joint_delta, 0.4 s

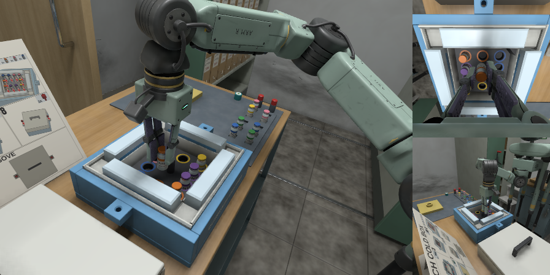R joints 36 111 -81 96 -68 96 -27, 707 136 936, -1 0 -100, 100 0 -1, 20. Torso joints 579. Base. Camera 488 452 1260, 31 -75 -58, -87 -47 13

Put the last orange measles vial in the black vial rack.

R480471477514467474522494 B500500500
